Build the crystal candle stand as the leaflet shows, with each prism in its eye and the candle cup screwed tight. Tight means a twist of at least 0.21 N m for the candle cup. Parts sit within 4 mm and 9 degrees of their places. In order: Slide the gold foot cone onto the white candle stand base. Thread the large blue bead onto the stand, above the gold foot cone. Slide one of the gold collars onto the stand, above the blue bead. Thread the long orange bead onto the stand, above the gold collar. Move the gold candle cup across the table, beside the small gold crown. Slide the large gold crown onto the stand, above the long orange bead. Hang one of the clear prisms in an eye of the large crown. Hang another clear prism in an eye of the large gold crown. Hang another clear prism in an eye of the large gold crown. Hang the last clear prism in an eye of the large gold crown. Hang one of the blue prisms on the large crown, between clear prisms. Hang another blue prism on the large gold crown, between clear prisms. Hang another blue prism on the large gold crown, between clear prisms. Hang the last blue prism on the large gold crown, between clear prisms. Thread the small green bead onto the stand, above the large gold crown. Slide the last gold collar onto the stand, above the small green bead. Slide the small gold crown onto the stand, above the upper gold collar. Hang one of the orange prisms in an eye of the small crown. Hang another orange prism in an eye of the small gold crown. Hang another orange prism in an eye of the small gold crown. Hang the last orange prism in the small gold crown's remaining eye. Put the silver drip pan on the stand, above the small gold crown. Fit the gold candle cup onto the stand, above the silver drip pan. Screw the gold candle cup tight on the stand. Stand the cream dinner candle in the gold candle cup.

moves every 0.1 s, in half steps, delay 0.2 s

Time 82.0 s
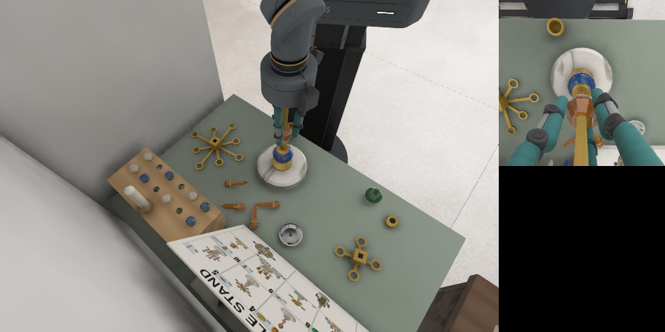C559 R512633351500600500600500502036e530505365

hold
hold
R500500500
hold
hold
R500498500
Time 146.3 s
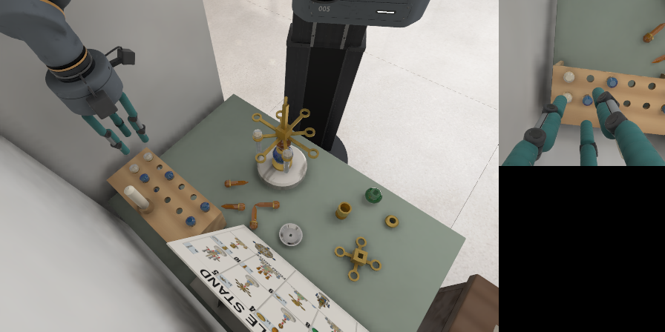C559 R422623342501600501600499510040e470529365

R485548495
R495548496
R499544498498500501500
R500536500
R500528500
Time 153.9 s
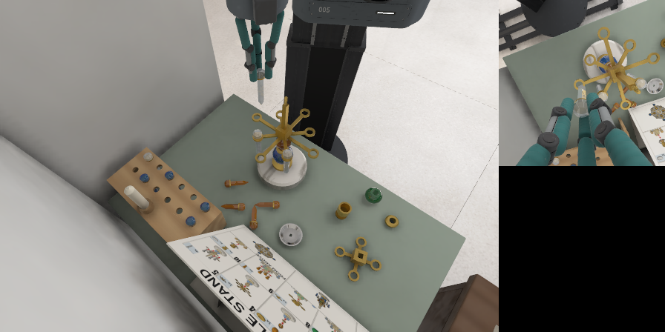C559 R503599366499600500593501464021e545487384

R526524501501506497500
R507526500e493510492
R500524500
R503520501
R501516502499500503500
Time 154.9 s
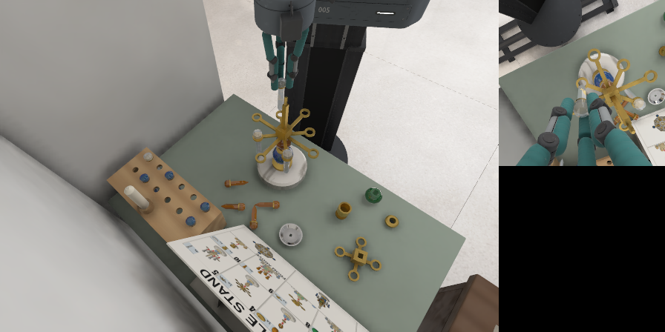C559 R511607366500600500591500459020e545489383

R502510499
R502514499
R502514499
R501512502
R501512502
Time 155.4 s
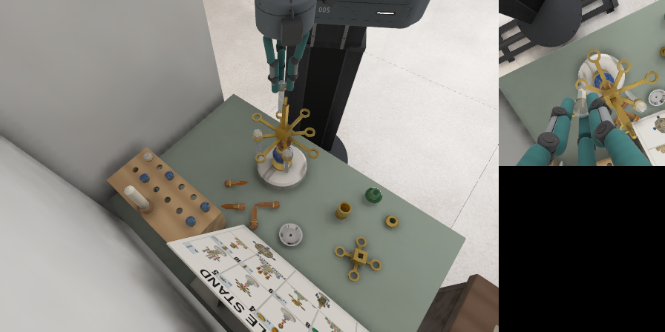C559 R511610366500600500591500459020e544489382

R500512500
R500514500
R500514500
R500514500
R500514500
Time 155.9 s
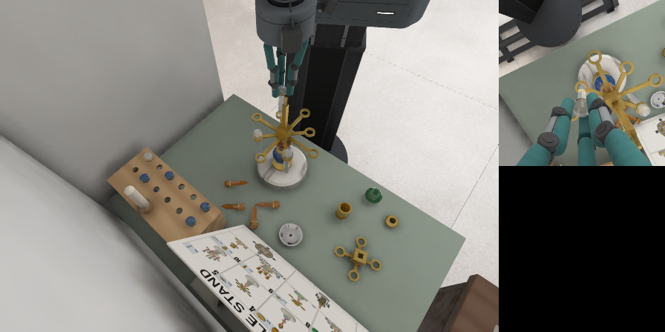C559 R511613366500600500591500459020e541491381

R500514500
R498516501
R500520500
R500522500
R500522500
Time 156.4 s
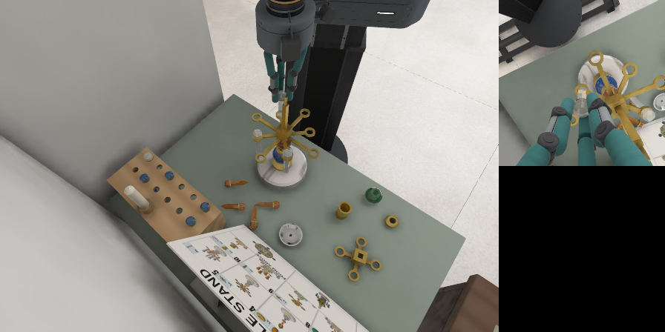C559 R511618366500600500591500459020e537493379

R500522500
R500522500
R500522500
R500522500
R503522501e503522505
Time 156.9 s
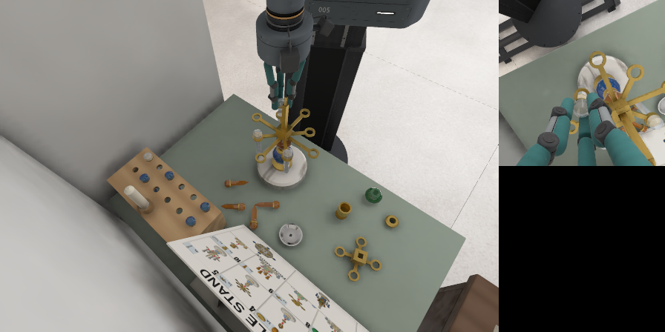C559 R511624366500600500591500459020e532496376

R501522502e505524504
R501518502
R499514498
R499510498
R500508500
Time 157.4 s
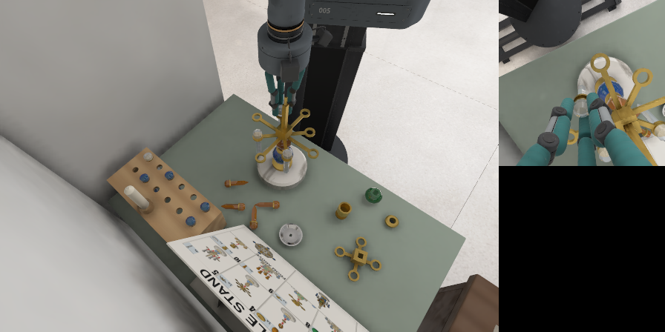C559 R511630366500600500591500459020e530501376

hold
hold
hold
R500500500500500500519
hold
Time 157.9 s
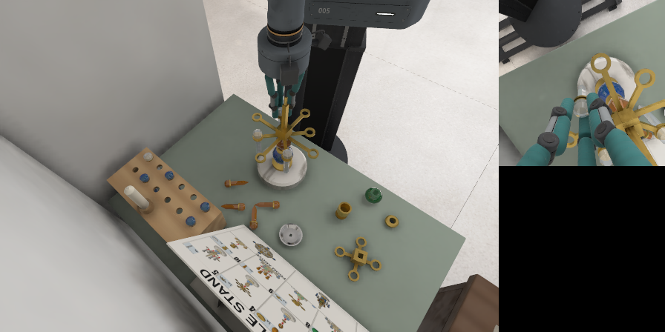C559 R511631366500600500591500459020e530501376

hold
hold
hold
hold
hold
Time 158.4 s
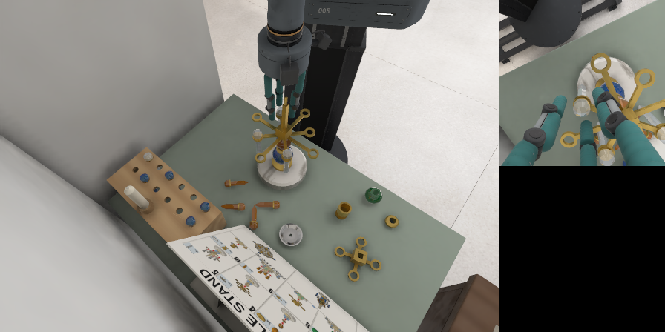C559 R511631366500600500591500459040e530501376

hold
R499490498
R499478498
R500466500
R498458501
R483452503
R465454504500496500500
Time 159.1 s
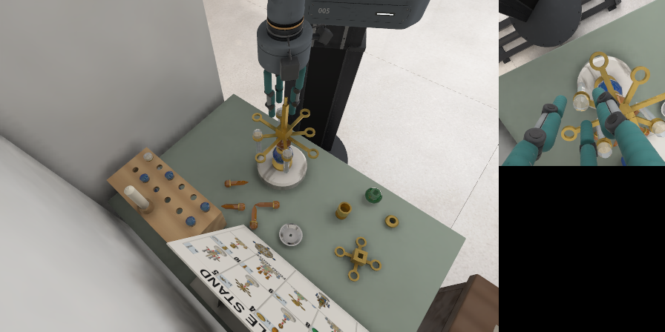C559 R511625366500600500591500459040e535497378

R437470507502492499500
R413484510502490499500
R400492508499490498500
R400494503500490500500
R405498496500492500500
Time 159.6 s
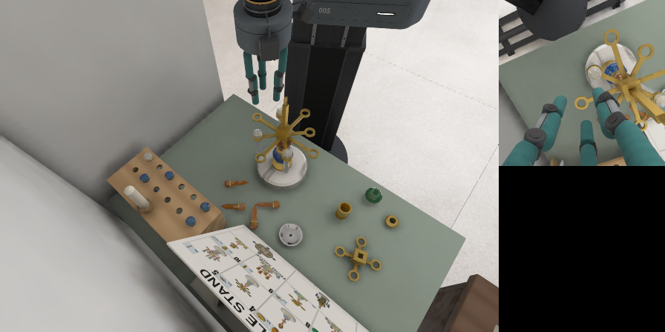C559 R496616368500600500593500464040e527496380

R408502489498492501500
R408506482499490503500
R409510475499492503500
R413512470498492501500
R416510471498492501500
